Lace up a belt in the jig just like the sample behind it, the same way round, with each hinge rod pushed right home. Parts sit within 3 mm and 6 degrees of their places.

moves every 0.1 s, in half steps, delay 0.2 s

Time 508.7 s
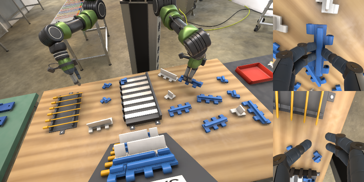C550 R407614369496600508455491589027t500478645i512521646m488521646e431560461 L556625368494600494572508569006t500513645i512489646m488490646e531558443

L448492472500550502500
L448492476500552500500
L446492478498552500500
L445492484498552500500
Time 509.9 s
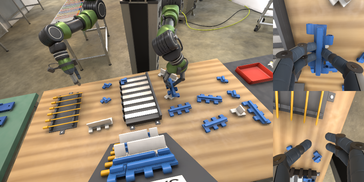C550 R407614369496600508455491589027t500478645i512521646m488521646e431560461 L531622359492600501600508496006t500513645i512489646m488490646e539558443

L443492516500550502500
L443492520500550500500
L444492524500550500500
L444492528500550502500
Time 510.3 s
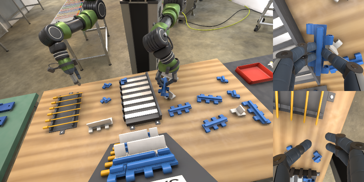C550 R407614369496600508455491589027t500478645i512521646m488521646e431560462 L522621361492600503594508468006t500513645i512489646m488490646e543557444

L444492532500550502500
L443492536500552502500
L443492540500552500500
L441492545500552502500
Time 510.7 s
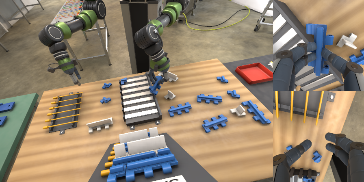C550 R407614369496600508455491589027t500478645i512521646m488521646e431560461 L512619365493600505580508440006t500513645i512489646m488490646e550556445

L442492549500550502500
L442496553500550502500t500481491m500517492
L446498552500548500500
L461500541500536500500
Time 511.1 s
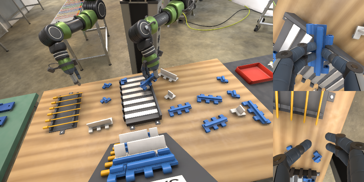C550 R407614369496600508455491589027t500478645i512521646m488521646e431560461 L502618372495600507560508420006t500513645i512489646m488490646e556555443

hold
hold
L498498504
hold
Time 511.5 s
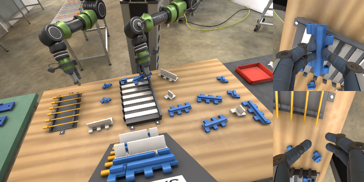C550 R407614369496600508455491589027t500478645i512521646m488521646e431560461 L496618378497600507544508411006t500513645i512489646m488490646e559555441

hold
L483504519500516502500
L467512537500530502500
L458522549500544500500
L461530547500546500500
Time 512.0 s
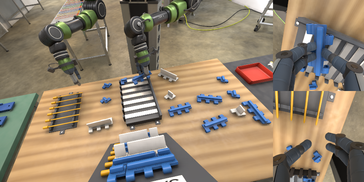C550 R407614369496600508455491589027t500478645i512521646m488521646e431560461 L495619379496600508540508409006t500513645i512489646m488490646e560555440

L472536532500540500500
L485536519500530502500
L493528509
L498514504
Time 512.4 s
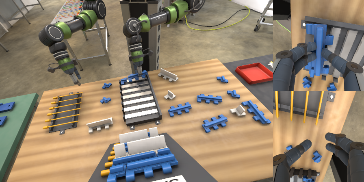C550 R407614369496600508455491589027t500478645i512521646m488521646e431560461 L489624386499600508518508402006t500513645i512489646m488490646e563554437

hold
hold
L500498502500500500500
hold
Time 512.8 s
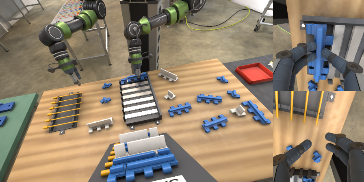C550 R407614369496600508455491589027t500478645i512521646m488521646e431560461 L489626386499600508513509401006t500513645i512489646m488490646e563554437

L500500502500502500500
L498504504498504500500
L498508504496504500500
L498514504
L500516502
L500516502
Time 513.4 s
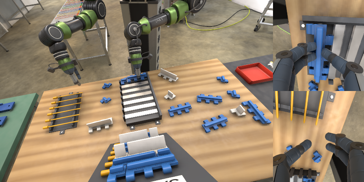C550 R407614369496600508455491589027t500478645i512521646m488521646e431560461 L488627386499600507511508401006t500513645i512489646m488490646e563554437

L500512502
hold
hold
hold
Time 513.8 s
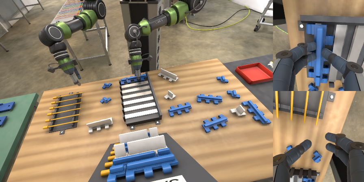C550 R407614369496600508455491589027t500478645i512521646m488521646e431560461 L488629386499600507511507401006t500513645i512489646m488490646e563554436

L502500502t500486494i500512495m500513494
Lt500495498i500504498m500505498
Lt500501500i500499500m500499500
L500498502t500502500i500498500m500498500
L500494502t500503500i500497500m500497500
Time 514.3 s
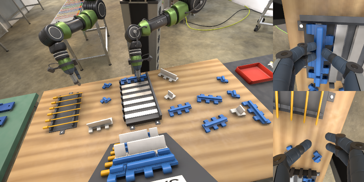C550 R407614369496600508455491589027t500478645i512521646m488521646e431560461 L488630386499600507511507401008t500514645i512488646m488490646e563554436

L502490500t500504500i500496500m500496500
L509476491500496500500t500507500i500493500m500491500
L524464478500492500500t500505500
L550464452500484500500
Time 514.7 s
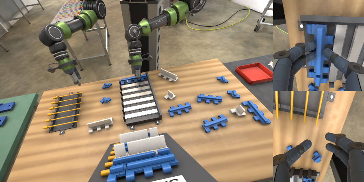C550 R407614369496600508455491589027t500478645i512521646m488521646e431560461 L489628386499600507511507401018t500519645i512484646m488485646e563554437

L579476430500476500500i500498500
L602490414500468500500
L613498409500464500500
L622504410500464498500
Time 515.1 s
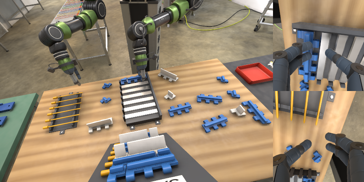C550 R407614369496600508455491589027t500478645i512521646m488521646e431560461 L499624377497600507522508403025t500522645i512480646m488479646e560553445

L628506416498462498500
L635506424498460498500
L639506433498458498500
L644506445500458498500
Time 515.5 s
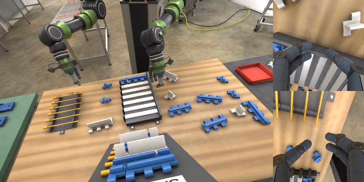C550 R407614369496600508455491589027t500478645i512521646m488521646e431560461 L515625364496600507539508408025t500522645i512480646m488479646e551554452

L647508457500458498500
L652508470500456498500
L653508484500456498500
L654506498500454498500
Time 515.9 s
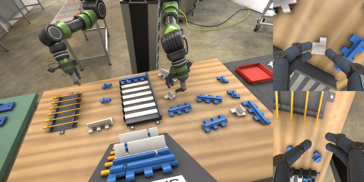C550 R407614369496600508455491589027t500478645i512521646m488521646e431560461 L541626355494600507561509421025t500522645i512480646m488479646e535556450

L653506512500456498500
L652506526500456498500
L649506539500458498500
L646508551500458496500
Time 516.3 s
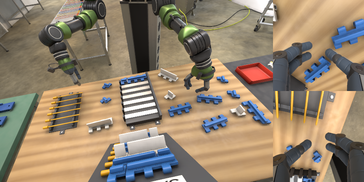C550 R407614369496600508455491589027t500478645i512521646m488521646e431560461 L565627355492600505578509439025t500522645i512480646m488479646e527557443

L643506561500460498500
L638508572502460498500
L634506578502462498500
L627508585502464498500
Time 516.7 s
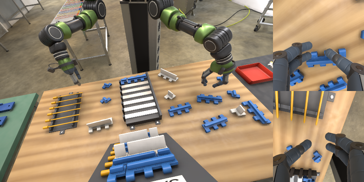C550 R407614369496600508455491589027t500478645i512521646m488521646e431560461 L588628363491600503590509458025t500522645i512480646m488479646e524558436

L617512585502466498500
L594520575502472498500
L571526559502478498500
L541524537
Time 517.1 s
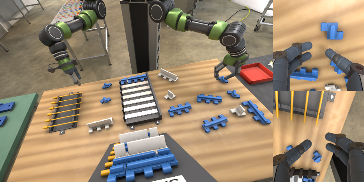C550 R407614369496600508455491589027t500478645i512521646m488521646e431560461 L607630376491600502597509476025t500522645i512480646m488479646e526559429

hold
hold
hold
hold
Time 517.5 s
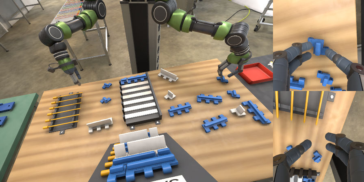C550 R407614369496600508455491589027t500478645i512521646m488521646e431560461 L612633380491600502598509481025t500522645i512480646m488479646e527560427

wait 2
L498510504498498500500t500496500i500504500m500504500
L494520504
L494526504i500504500m500504500
L496524504t500496500i500504500m500504500
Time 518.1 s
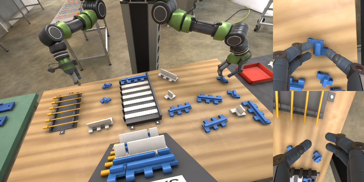C550 R407614369496600508455491589027t500478645i512521646m488521646e431560461 L612634380491600502598509481022t500520645i512481646m488481646e527560427

Li500504500m500504500
Lt500496500i500504500m500504500
L500502502t500496500i500504500m500505500
L498498500i500504500m500505500
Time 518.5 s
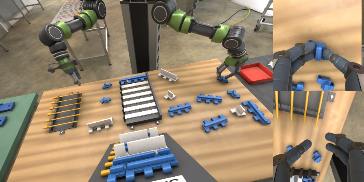C550 R407614369496600508455491589027t500478645i512521646m488521646e431560461 L611637381491600501598509482013t500516645i512486646m488485646e527560427

L494478496500504500500t500501500i500501500m500502500
L483456489500510500500t500494497i500505498m500505498
L456440469500518500500t500485493i500510495m500510495
L424440450500524500500t500479490i500515493m500515493
